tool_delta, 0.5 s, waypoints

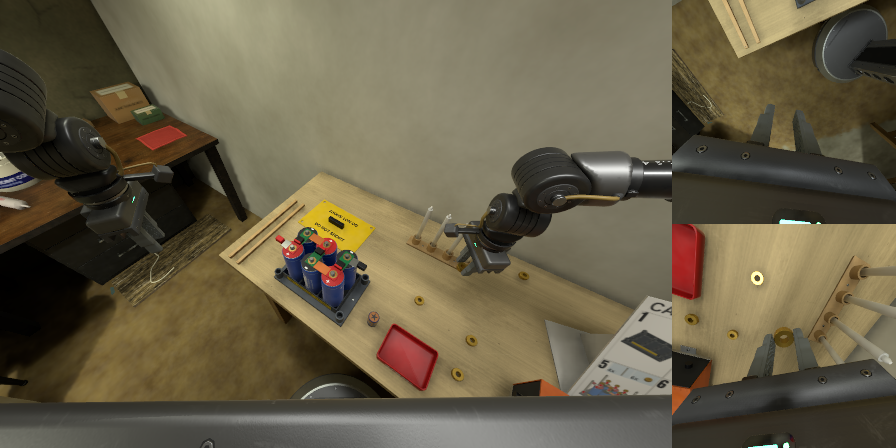R 331 509 293, 1 100 7, 0 -7 100, 27. L -373 373 274, 0 100 0, 36 0 -93, 27. Base. Camera 677, 0 76 65, 100 0 0

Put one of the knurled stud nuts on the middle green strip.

R694504454505504440473 L500500501 B500500500
